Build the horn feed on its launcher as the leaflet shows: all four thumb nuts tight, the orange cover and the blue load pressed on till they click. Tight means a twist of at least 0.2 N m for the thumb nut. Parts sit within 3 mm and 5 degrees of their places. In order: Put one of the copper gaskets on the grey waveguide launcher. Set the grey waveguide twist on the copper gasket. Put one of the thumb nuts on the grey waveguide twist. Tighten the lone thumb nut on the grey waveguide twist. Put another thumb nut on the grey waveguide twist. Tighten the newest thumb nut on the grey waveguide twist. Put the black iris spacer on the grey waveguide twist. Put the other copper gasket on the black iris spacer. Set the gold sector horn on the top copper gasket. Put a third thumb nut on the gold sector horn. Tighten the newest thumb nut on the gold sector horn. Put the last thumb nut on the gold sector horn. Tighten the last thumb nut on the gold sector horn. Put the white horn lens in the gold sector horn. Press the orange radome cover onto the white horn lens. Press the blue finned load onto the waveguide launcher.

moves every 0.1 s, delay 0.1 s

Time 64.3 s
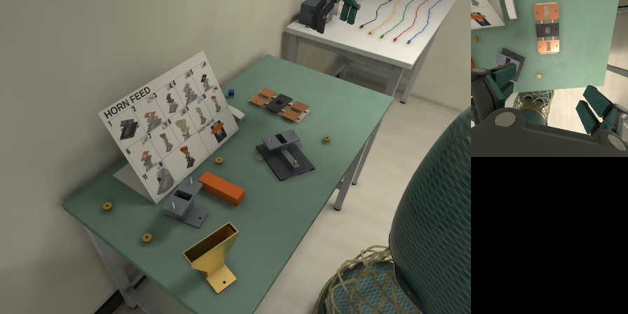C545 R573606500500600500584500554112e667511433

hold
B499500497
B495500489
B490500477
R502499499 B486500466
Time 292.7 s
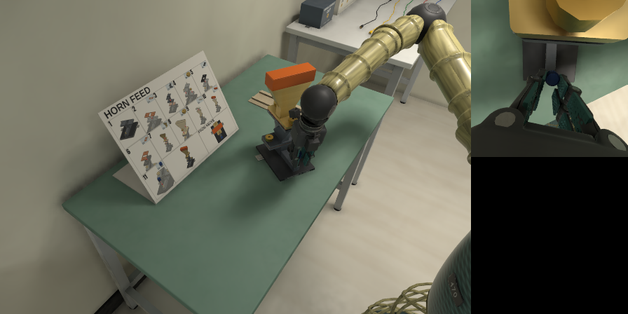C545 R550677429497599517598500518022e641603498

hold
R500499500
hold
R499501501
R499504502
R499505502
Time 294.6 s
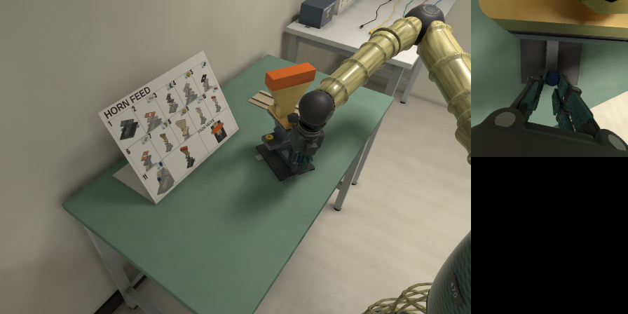C545 R550682430497599517598500518022e641604498

hold
hold
R500500500
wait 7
R500500500500500500515
R500500500500500500511
hold
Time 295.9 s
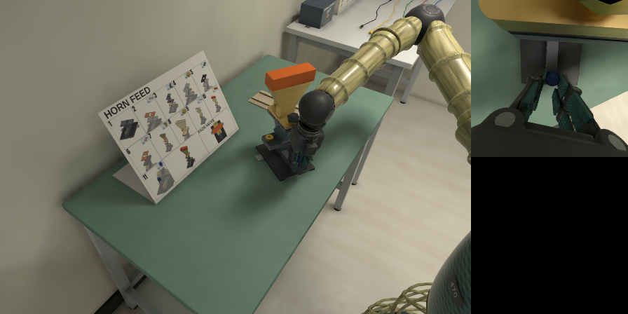C545 R550682430497599517598500518034e641604498

hold
R500498499
R500491499
R501483499
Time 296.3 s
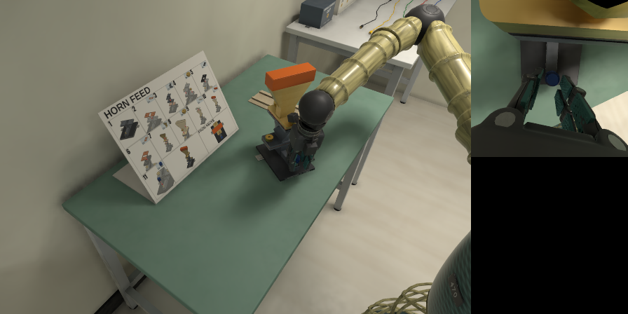C545 R550680430497599517598500518033e641603498

R501473496501500500505
R501465493501500500506
R502462489
R503464487500500500504e498484495
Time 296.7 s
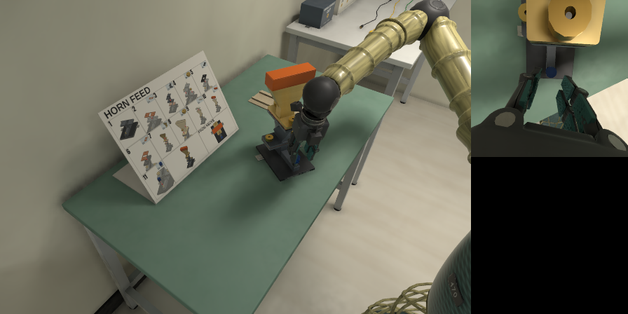C545 R550667427497598517598500518039e642598496

R502466487e497485495
R501470488
R502476490
R502482493
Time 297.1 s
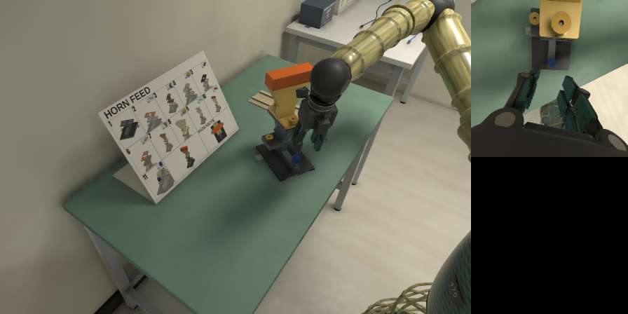C545 R551654422496598517598500518043e641591494

R500491496
R499498498500500499505
hold
R500500500
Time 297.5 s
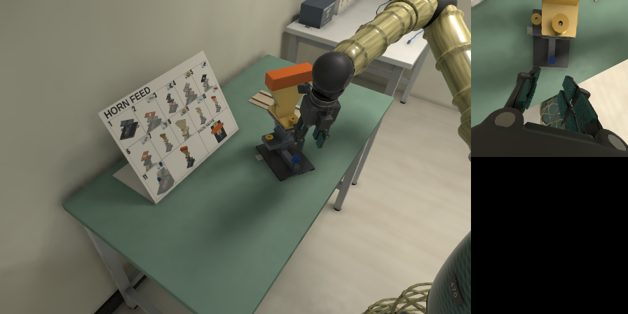C545 R551651421497598517598500518048e641589493

R501500500500500500496
hold
hold
hold
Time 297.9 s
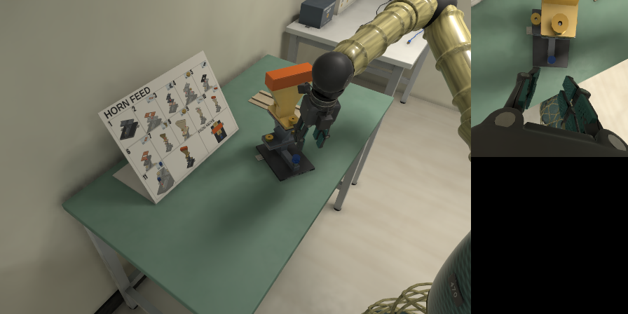C545 R552651421497598517598500518044e641589494

hold
hold
hold
hold
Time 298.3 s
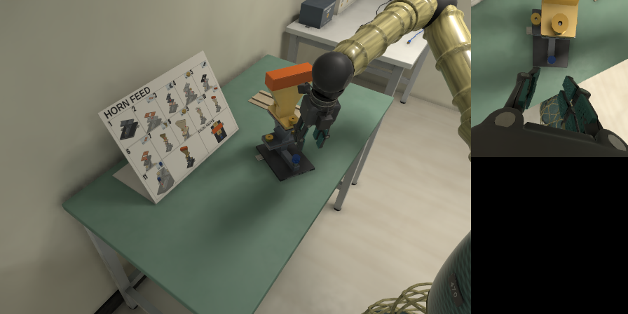C545 R552651421497598517598500518044e641589494

hold
hold
hold
hold
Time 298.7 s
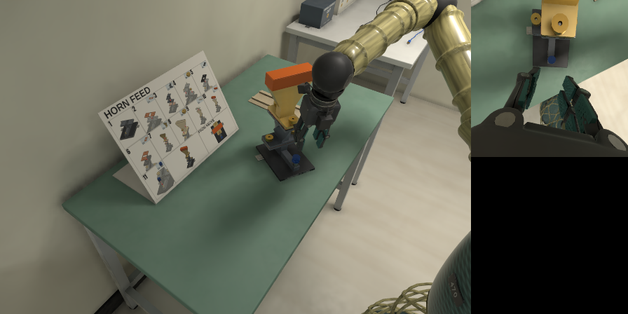C545 R552651421497598517598500518044e641589494

done
